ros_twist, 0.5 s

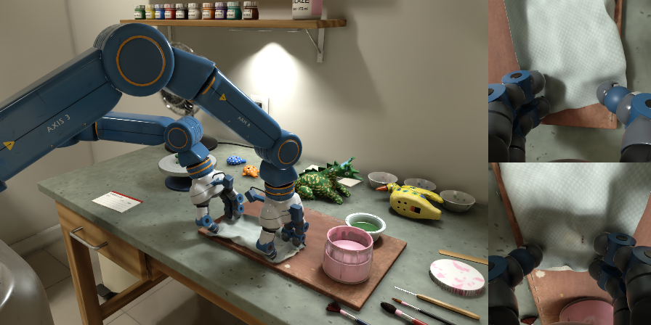R 553 -375 37, 7 -4 -100, 99 -8 7, 44, tips 0 -36 115, 15 30 117, -15 30 117. L 550 -209 40, 14 -38 -92, -99 -2 -14, 45, tips 0 36 115, 15 -31 117, -15 -31 117. Camera -23 -741 491, 72 59 -37, 63 -78 -1

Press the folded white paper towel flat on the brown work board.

right_twist: {linear: {x: 0.004, y: -0.001, z: -0.002}, angular: {x: 0.00, y: 0.10, z: 0.02}}
right_gripper: {position: 0.048}
right_thumb: {thumb_x: 0.000, thumb_y: 0.008, thumb_z: -0.002}
right_index: {index_x: 0.000, index_y: -0.006, index_z: -0.002}
right_middle: {middle_x: 0.000, middle_y: -0.005, middle_z: -0.002}
left_twist: {linear: {x: 0.007, y: 0.001, z: -0.004}, angular: {x: 0.01, y: 0.11, z: -0.01}}
left_gripper: {position: 0.055}
left_thumb: {thumb_x: 0.000, thumb_y: -0.006, thumb_z: 0.001}
left_index: {index_x: 0.000, index_y: 0.002, index_z: 0.000}
left_middle: {middle_x: 0.000, middle_y: 0.002, middle_z: 0.000}
